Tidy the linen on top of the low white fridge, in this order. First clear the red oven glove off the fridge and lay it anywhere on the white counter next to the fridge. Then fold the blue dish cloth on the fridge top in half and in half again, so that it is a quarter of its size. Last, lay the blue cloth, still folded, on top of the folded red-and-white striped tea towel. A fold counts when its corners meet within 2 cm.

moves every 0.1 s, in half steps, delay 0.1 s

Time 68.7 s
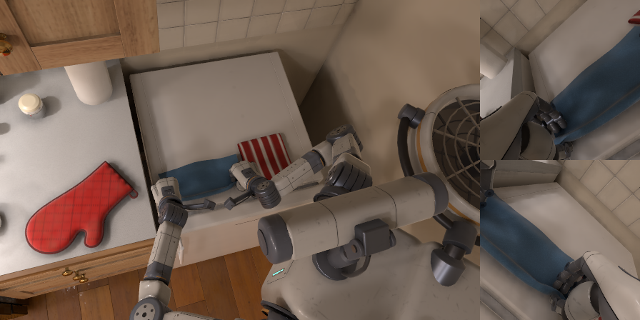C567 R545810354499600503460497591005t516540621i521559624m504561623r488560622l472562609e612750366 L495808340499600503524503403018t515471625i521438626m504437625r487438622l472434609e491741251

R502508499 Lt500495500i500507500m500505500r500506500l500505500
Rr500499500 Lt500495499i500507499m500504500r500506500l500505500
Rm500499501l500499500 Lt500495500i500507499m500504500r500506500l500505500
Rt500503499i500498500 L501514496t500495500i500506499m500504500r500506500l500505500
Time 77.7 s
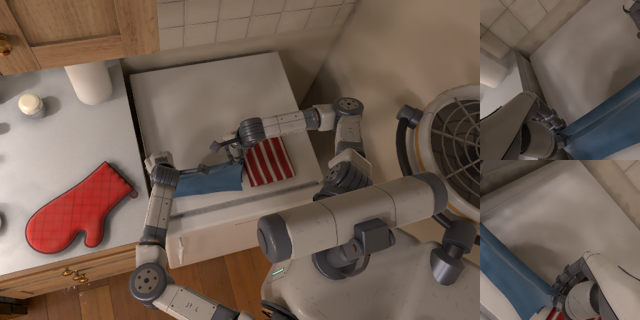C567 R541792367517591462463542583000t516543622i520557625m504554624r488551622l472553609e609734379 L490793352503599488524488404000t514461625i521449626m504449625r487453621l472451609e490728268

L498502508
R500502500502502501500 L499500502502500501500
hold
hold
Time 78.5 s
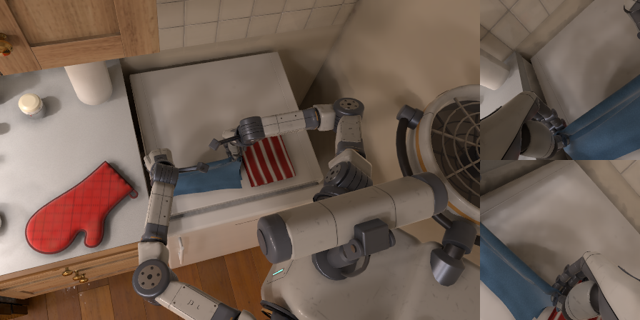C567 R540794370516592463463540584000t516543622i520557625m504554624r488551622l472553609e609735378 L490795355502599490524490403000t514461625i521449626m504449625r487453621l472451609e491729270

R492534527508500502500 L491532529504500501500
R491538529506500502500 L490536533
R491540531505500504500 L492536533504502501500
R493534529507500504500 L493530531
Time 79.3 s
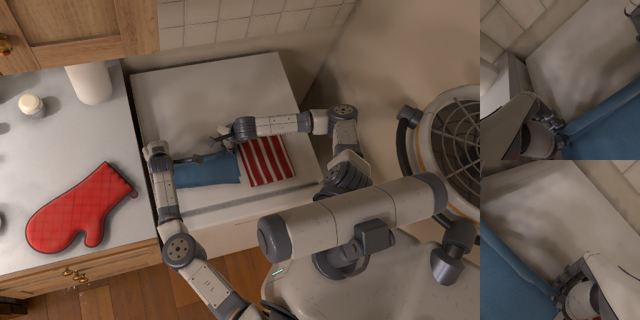C567 R537807381514595471461532586000t516543622i520557625m504554624r488551622l472553609e608739376 L487806367502600493523492403000t514461625i521449626m504449625r487453621l472451609e506734285

hold
R500500500
L498500499
Lt502483494
Rt500503499i500496499m501502500r499504500l500504500 Lt502490496i499505498m500499499r500495501l499496501
Rt499493501i501504500m500508501r499509500l500510501 Lt501502499i500493500m500491500r500488501l499490501
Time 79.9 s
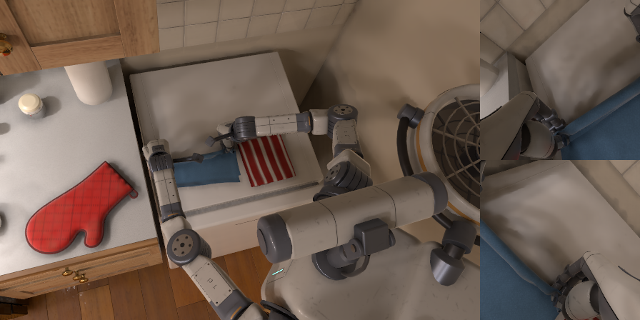C567 R537807382513595471461532587000t516543622i520557625m504554624r488551622l472553609e607739376 L487806368501600493523493403000t514461625i521449626m504449625r487453621l472451609e508734287

Rt499486502i501509500m500512501r500510500l500513500 Lt501511499i500485500m500486500r500484501l500483500
Rt499484502i500510500r501510500l500509500 Lt501513500i500482501m500487501r501490499
Rt500490501r500508500l500507499 Li500490499r500491499l501492499
Ri500502500 Li500498499l501495499
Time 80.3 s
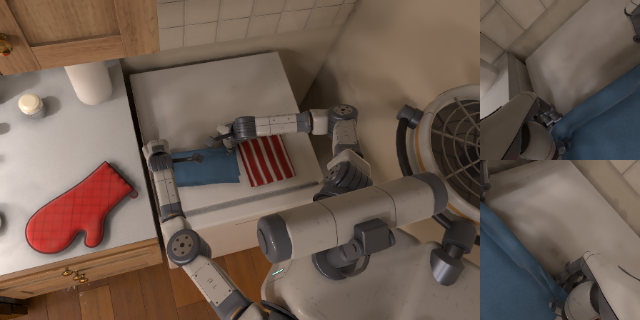C567 R537807382513595471461532587018t515531624i521564625m504565625r488561621l472565609e607739376 L486806368501600493523493403017t515468624i521436626m504436625r488438622l472436610e508734287

Lt500501500
Rr500501500
hold
hold
R499498502505500504500t500494500i500506500m500506500r500506500l500506500 L500500500502500499500t500506500i500494500m500494500r500493500l500494500
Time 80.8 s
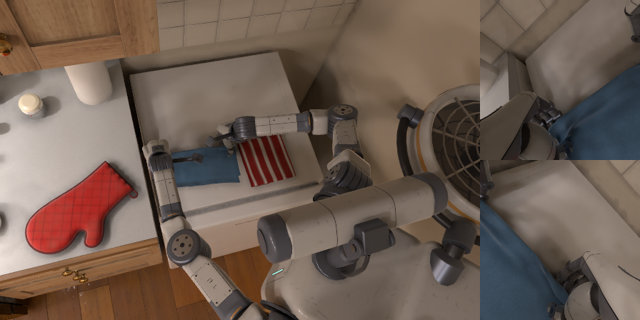C567 R537807382513595471461532587024t515527624i521566625m504566625r487567621l472569609e607739376 L486806368501600493523493403024t515473624i521434625m504433626r487433621l473431609e508734287

R498498506509500505500t500488500i500512500m500512500r500512500l501511500 L499500502506500500500t500512500i500488500m500488500r500488500l500488500
R498496508513502506500 L499500502508498502500
R497496510519502508500l500507500 L499498504511498503500l500494500
R498498508524500511500 L498498501513500504500
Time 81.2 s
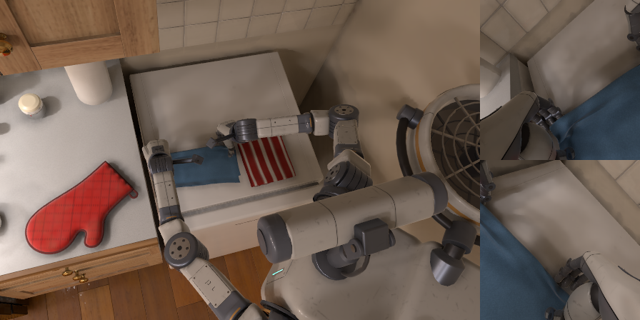C567 R536807383510597477461525589044t515518624i521576625m504576625r487577622l473578609e608739376 L486806368501600497524496403044t515482624i521424625m504423626r487423621l472421609e507735285

R499500504528500513500 L499500502516500503500
R499500502529502513500 L500500500518500503500
R499500502529502513500 L500500500518500503500e481508473
R500500500529500513500 L500500500517500505500
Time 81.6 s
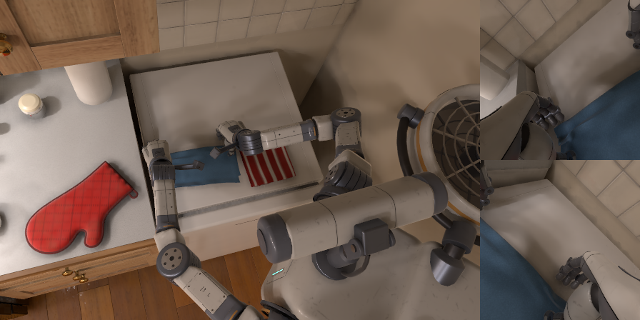C567 R536807385501600497460503592048t515515624i521578625m504578625r487579622l472581609e611741374 L486806369498600508524508403048t515485624i521422625m504421626r487421621l472419609e502737279

R500500500528500513500 L500498500515500505500
R500502500522500509500e502510492 L502500499512500502500
R499502502517500507500 L502500499510500501500
R499500502
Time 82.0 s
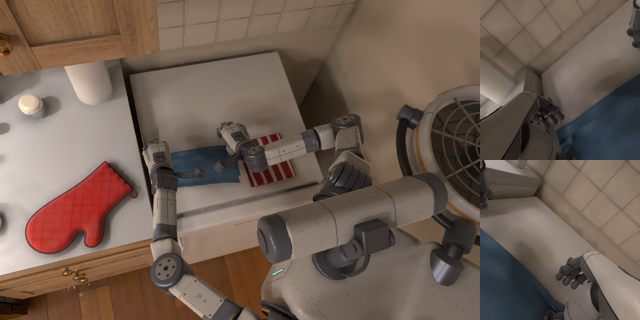C567 R535807386492598517461481590048t515515624i521578625m504578625r487579622l472581609e612744372 L486806369495598520524520405048t515485624i521422625m504421626r487421621l472419609e500739274

hold
hold
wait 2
R500502500 L500502500
L500504500
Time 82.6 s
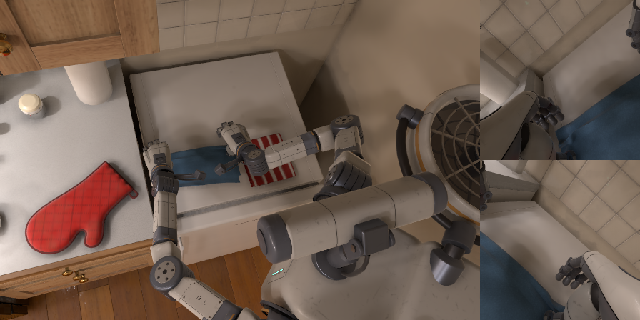C567 R535807386491597521461477589048t515515624i521578625m504578625r487579622l472581609e613744371 L486806369495597522523522405048t515485624i521422625m504421626r487421621l472419609e500740273

R500502500 L500504500
R500504500 L499504502
L499504502
R499502502 L500504500
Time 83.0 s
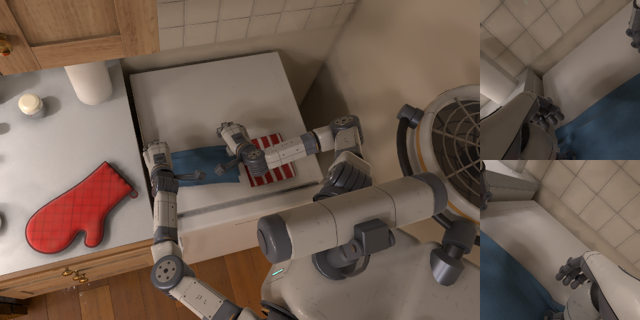C567 R535807386491597521461477589048t515515624i521578625m504578625r487579622l472581609e612744371 L486806369495597522523522405048t515485624i521422625m504421626r487421621l472419609e500741273

R499502502
hold
Lt499500500
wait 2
R499502502 Lt500500501
R498502506
R495502509
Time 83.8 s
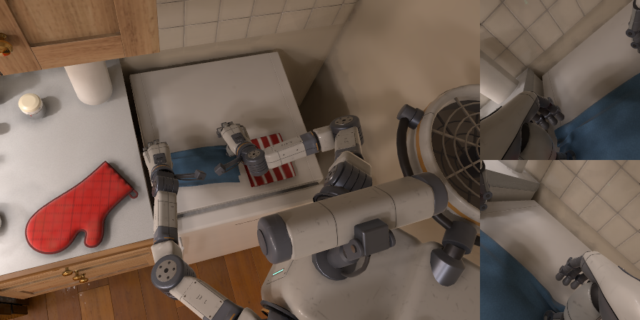C567 R535807386491597520461478589048t515515624i521578625m504578625r487579622l472581609e612745371 L486806369495597522523522405048t515484624i521422625m504421626r487421621l472419609e500740273

R495500509t500501500
R495500509
R495500509 Lt500501500
R496500507
